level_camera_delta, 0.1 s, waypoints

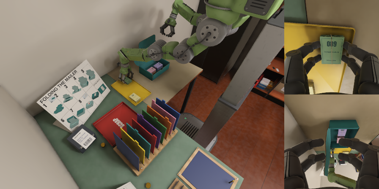R 204 669 1261, -34 86 -37, 73 0 -69, 28, tips 19 -22 130, 18 22 131, -18 22 130, -18 -22 131. L -131 875 922, 0 100 0, 67 0 74, 47, tips 19 32 146, 18 -31 146, -18 -31 146, -18 31 146. Base. Camera 1680, 0 76 65, 100 0 0

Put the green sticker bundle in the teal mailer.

R500500500500500500501t500500501i500500500m500500500r500500500 L500481500500499500485t500487497i500519495m500519495r500480495 B500500500
